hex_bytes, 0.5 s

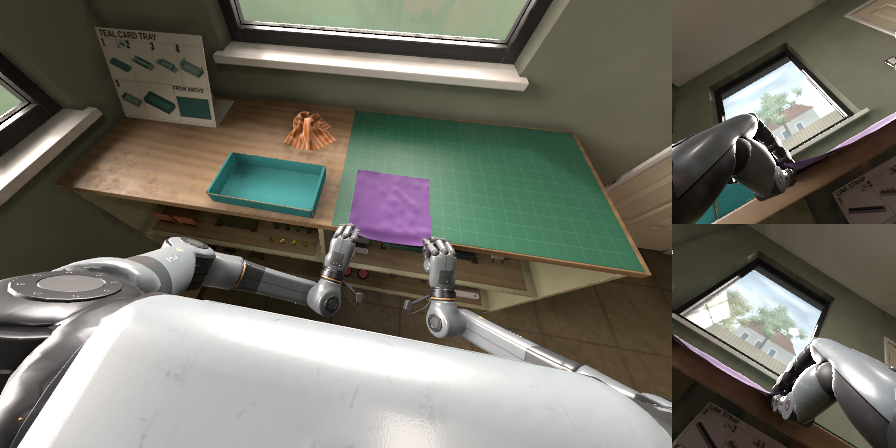R 272 602 288, 0 35 94, 5 -94 35, 0, tips 17 31 122, 23 45 123, 6 45 123, -13 48 120. L 57 602 324, 34 35 87, -6 93 -35, 0, tips 17 -32 123, 23 -46 123, 6 -48 125, -13 -46 120. Base. Head 10 60. Camera 1418, 0 87 50, 100 0 0

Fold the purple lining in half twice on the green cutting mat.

80497D829A02802857FFF8008008008008008008008008008008008007FC68182B6077E7797FFF800800800800800800800800800800800800800800800800800
